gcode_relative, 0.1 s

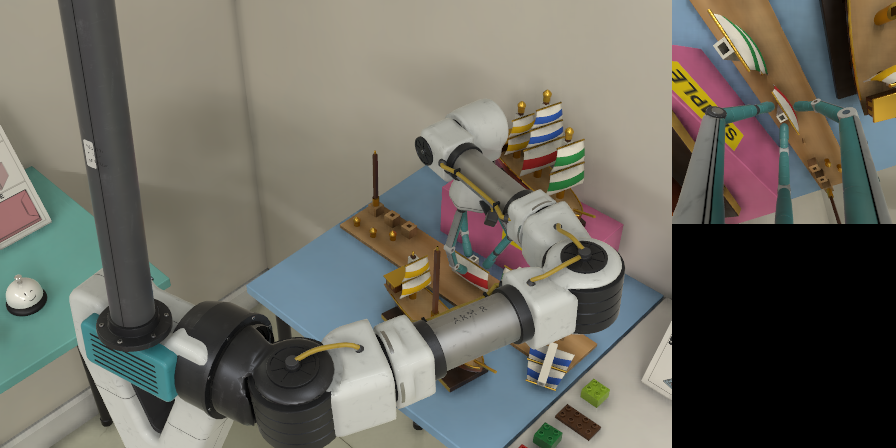R 632 -164 65, 3 -1 -100, -25 97 -2, 34, tips 0 -23 200, 20 12 200, -20 12 200. Base. Camera -501 -653 1230, 62 43 -66, 53 -84 -4

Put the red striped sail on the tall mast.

G91 G1 X-0.6 Y0.6 Z-0.6 A0.0 B0.2 C0.5 S33.9
